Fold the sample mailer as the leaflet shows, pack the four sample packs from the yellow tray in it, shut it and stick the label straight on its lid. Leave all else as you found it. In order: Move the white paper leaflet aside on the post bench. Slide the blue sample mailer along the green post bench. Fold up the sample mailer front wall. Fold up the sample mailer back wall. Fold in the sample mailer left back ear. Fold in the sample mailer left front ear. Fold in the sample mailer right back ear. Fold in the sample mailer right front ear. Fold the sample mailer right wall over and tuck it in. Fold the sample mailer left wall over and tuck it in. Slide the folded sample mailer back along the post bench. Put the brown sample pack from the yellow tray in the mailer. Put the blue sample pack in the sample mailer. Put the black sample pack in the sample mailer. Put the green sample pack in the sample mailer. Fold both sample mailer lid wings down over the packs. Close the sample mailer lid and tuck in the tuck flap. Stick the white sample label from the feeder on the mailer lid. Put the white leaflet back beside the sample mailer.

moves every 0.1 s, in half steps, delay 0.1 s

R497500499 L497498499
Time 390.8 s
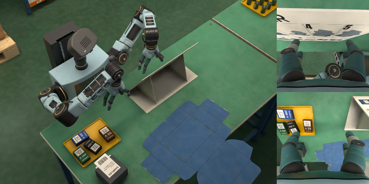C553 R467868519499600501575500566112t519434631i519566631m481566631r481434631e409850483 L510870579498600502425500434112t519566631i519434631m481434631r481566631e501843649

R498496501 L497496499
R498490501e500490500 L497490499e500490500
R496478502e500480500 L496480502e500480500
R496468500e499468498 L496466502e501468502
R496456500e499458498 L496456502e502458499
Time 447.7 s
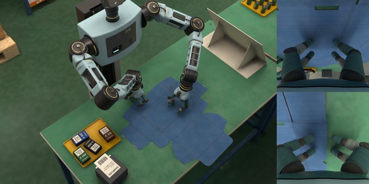C553 R491926556509599489430514570037t519473611i519526611m481526611r481473611e457839499 L546921542468590469570500428050t519533631i519467631m481468631r481533631e572850631

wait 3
R502502499
R505502496
R506502495i500501501m500501501
R506500492 Li500496501
R506502492m500502501
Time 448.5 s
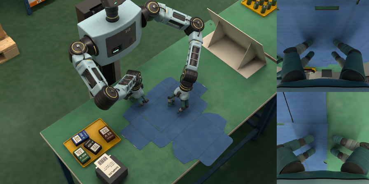C553 R492927555509599489430514570037t519473611i519527611m481526611r481473611e457839499 L546921542468590469570500428050t519533631i519467631m481468631r481533631e572850631

R506502492i500501501
R506502492
R508502491 Lt501502501
R509502492
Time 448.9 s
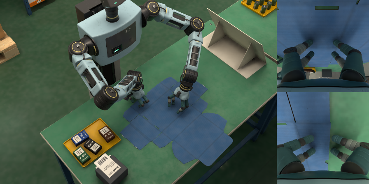C553 R493926554509599489430514570037t519473611i519527611m481527611r481473611e456838499 L546921542468590469570500428050t519533631i519467631m481468631r481533631e572850631

R508502494
R508502494 Li500496501
R506500492
R506502492
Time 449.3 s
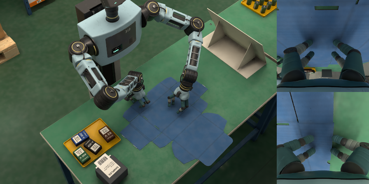C553 R494926553509599489430514570037t519473611i519527611m481527611r481473611e456838498 L546921542468590469570500428050t519533631i519467631m481468631r481533631e572850631

R508502491i500501500
R509502489 Lt500502500
R511502491 Lt500501500
hold
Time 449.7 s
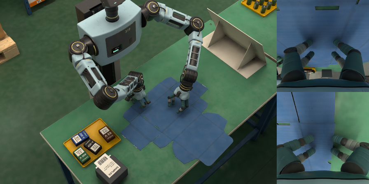C553 R495926552509599489430514570038t519473611i519527611m481528612r481473611e456837498 L546921542468590469570500428051t519534631i519467631m481468631r481533631e572849631

R508504494
R506504495m500500499 Lt500499500
Li500495500
hold
Lt500498500
Ri500500499m500499499
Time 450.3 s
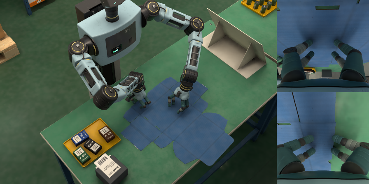C553 R495926552509599490430514570038t519473611i519527611m481528612r481473611e456837498 L546921542469590469570500429052t519534631i519467631m481468631r481533631e572850631

R505500496 Lt499498500
hold
R505498496 Li500496501
R505496496 Lt500498500
R503494497m500498498 Li500497501
hold
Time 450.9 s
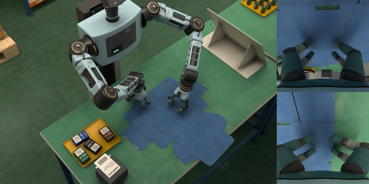C553 R495926552509599489430514570038t519473611i519527611m481528612r481473611e456837498 L547921542468590469570500429051t518534631i519466631m481468631r481533631e572850631

R503494497 Lt501498500
hold
R503494497
R502494499m500497497
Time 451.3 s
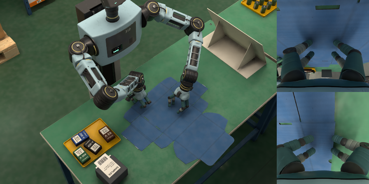C553 R495925551509599489430514570037t519473611i519527611m481528612r481473611e456837498 L546921542468590469570500428051t518533631i519466631m481468631r481533631e572849631

R502494499
R502494499i500501501 Li500497501
R503494497m500497497 Lt501497500
R503492497
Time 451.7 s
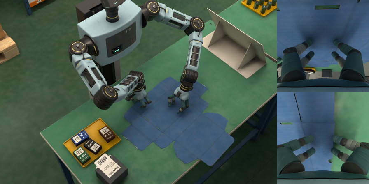C553 R495924551509599489430514570037t519473611i519527611m481528612r481473611e456836498 L546921542468590469570500428051t518533631i519466631m481468631r481533631e572849631

R503492497m500497497 Li500498501
Rm500499499
Rm500501501
Rm500502502 Li500498501
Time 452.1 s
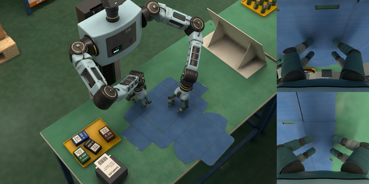C553 R496923551509599489430515570038t519473611i519527612m481526610r481473611e456836497 L547921542468590469570500428050t519533631i519466631m481468631r481533631e572849631

Lt500498500
Lt500498500i500499501
Lt500498501
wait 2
R501482476 L510492505i500499501
R503466448 L522474507
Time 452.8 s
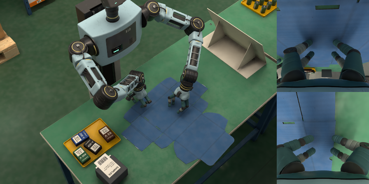C553 R496923551509599489430515570038t519473611i519527612m481527611r481473611e455835497 L547921542468590469570500428050t519533632i519467631m481468631r481533631e572849631

R508460423 L541464508
R511466414 L549464505500502500500t500501499i500501499
R514480409499502498500 L557476509502502499500t500502499
R517490406 L565486508503502497500
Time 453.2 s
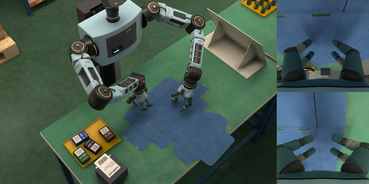C553 R498917539509599489430514570038t519473611i519527612m481527611r481473611e447828492 L553916543468590469570500428049t519531631i519466632m481468631r481533631e573846634

R519498405497504500500 L569492510503502497500
R519500405 L572498510503502497500
R519502405 L573498509503502497500
R518502404499502498500 L572498507502502496500
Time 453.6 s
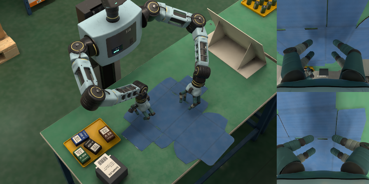C553 R501917522509599488431515571038t519473611i519527612m481527611r481473611e441826489 L565915544468590471569501427050t519533631i519467631m481468631r481533631e573845634

R516504402497502497500 L572498507502502496500
R515504403497504497500 L572500507502502496500
R515504403 L573500509503502497500
R515504403e493498498 L574500510503502497500
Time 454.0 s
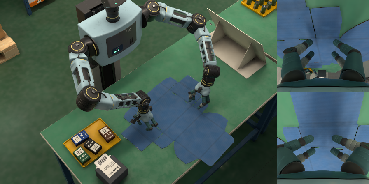C553 R504917506510599488433516572038t519473611i519527612m481527611r481473611e437825488 L578915546469591473568501426050t519533631i519467631m481468631r481533631e574845631

R515502403499502498500 L574500510502502496500
R515500406496504498500 L572502510502502496500
R514500409 L564504511502502496500
R514504412 L559506513502502496500
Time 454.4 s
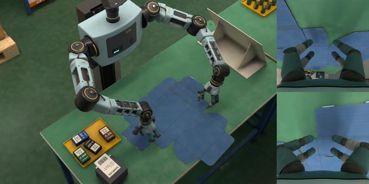C553 R508918489510599487434517573038t519473611i519527612m481527611r481473611e436826488 L591915547470592474566501425050t519533631i519467631m481468631r481533631e574845627

R515510422499502498500 L552512511502502496500
R515518435 L547516512
R512528453499502498500 L534524513
R513534466 L523528512
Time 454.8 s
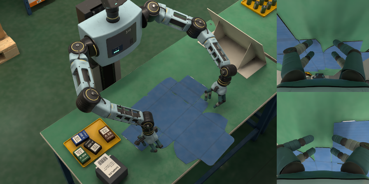C553 R510920476510599486434517574038t519473611i519527612m481527611r481473611e439829489 L600918549471592476566501425050t519533631i519467631m481468631r481533631e573845623

R507528484 L511522509
hold
hold
hold
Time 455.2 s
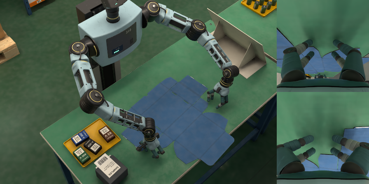C553 R512924473510598486435517574038t519473611i519527612m481527611r481473611e441832490 L603921550471593476566501425050t519533631i519467631m481468631r481533631e572846622

R498498501
hold
L496498501
L494498500
hold
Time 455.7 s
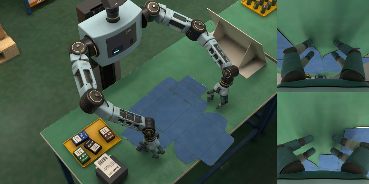C553 R512924473510598486435518574038t519473611i519527612m481527611r481473611e441832490 L603921550471593476566501425050t519533631i519467631m481468631r481533631e572846622

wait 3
R497500500
hold
R498502501 L497500500
R498502501
L497502500
